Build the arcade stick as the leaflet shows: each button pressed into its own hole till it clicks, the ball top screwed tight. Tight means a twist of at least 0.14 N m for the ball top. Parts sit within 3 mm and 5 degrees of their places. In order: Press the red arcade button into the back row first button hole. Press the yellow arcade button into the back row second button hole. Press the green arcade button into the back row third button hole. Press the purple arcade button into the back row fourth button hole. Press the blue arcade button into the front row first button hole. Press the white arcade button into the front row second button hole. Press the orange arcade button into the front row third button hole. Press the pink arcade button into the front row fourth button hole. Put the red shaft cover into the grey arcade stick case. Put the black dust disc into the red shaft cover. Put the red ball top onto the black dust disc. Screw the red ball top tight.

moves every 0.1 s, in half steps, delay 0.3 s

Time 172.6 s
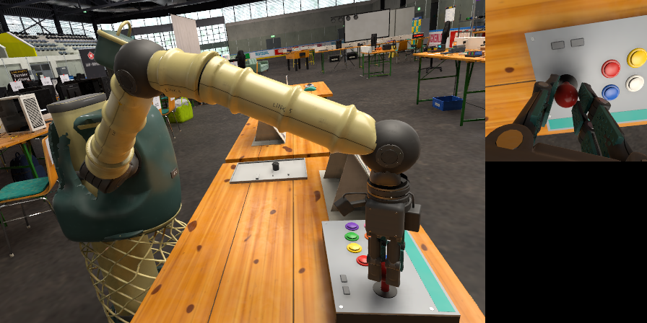C520 R552603363501600500555499583032e449503413

R497502503500606500500
R497502503500608500500
R499502504501604503500
R499498502500490500500
hold
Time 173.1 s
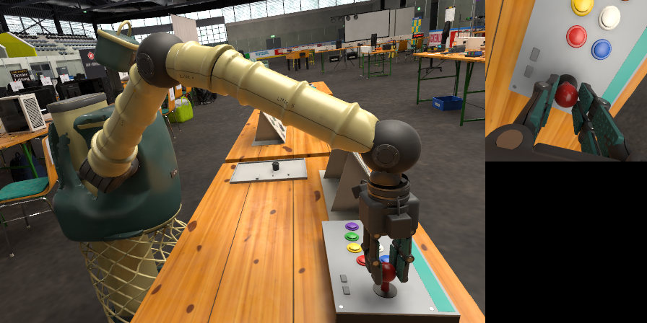C520 R552603363501600500599499489032e457500425

hold
hold
hold
R499498502500526500500
R499498502500552500500
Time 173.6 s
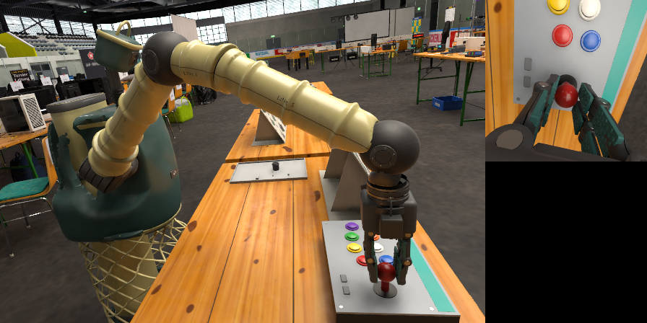C520 R552603363501600500596499472032e459500428

R499498502500564500500
R500498500500562500500
R499498502500540500500
hold
hold
